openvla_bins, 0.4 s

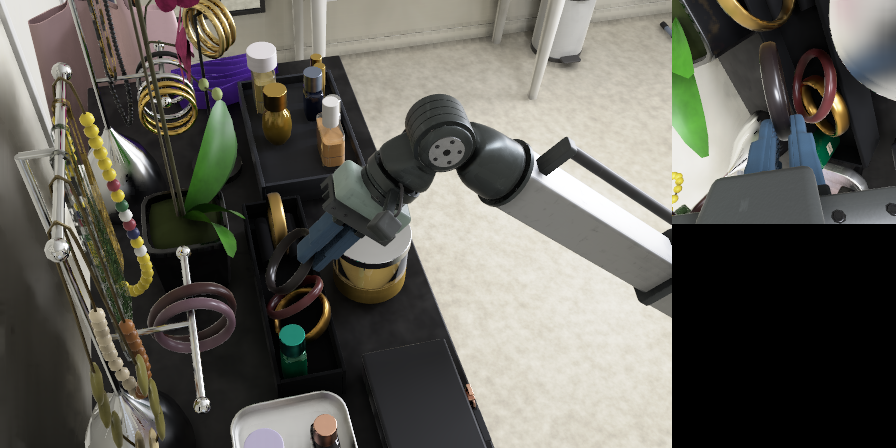R -27 36 904, -64 62 46, 76 46 46, 13. Camera 2147, 1 -67 -74

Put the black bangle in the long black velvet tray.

126 134 134 127 129 129 0
